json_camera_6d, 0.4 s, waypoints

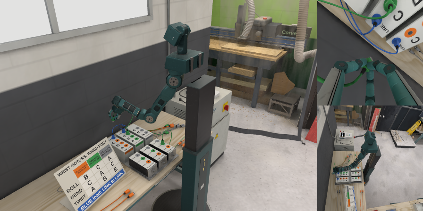R -351 103 1927, -38 71 60, -47 41 -78, 9, tips 0 -17 152, 0 0 149, -18 10 151. Base. Camera 1252, -2 -88 -48
{"arm": {"position": [-0.351, 0.103, 1.927], "rotation": [0.796, 0.579, -0.176, -0.470, 0.409, -0.782], "gripper": 0.009, "thumb": [0.000, -0.017, 0.152], "index": [0.000, 0.000, 0.149], "middle": [-0.018, 0.010, 0.151]}, "base": [0.000, 0.000, 0.000]}

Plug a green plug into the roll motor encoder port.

{"arm": {"position": [-0.326, 0.138, 1.863], "rotation": [0.891, 0.451, -0.059, -0.350, 0.596, -0.723], "gripper": 0.000, "thumb": [-0.001, 0.003, 0.141], "index": [-0.003, -0.002, 0.147], "middle": [0.002, -0.009, 0.136]}, "base": [0.000, 0.000, 0.000]}
